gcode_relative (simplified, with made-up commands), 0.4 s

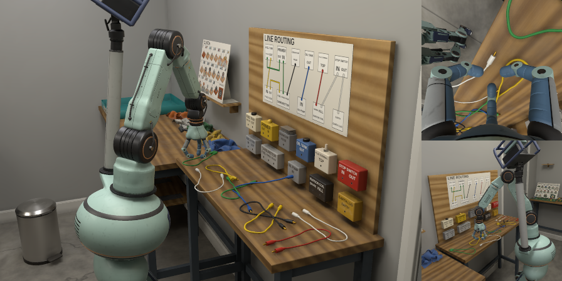R 287 265 68, 0 0 -100, 100 3 0, 33, tips 0 -25 132, 21 12 132, -21 12 133. Base. Camera -287 -1497 714, 33 90 -29, 94 -35 -2

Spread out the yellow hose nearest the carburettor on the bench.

G91 G1 X-0.2 Y-0.2 Z4.4 A0.0 B0.0 C0.0 S32.4
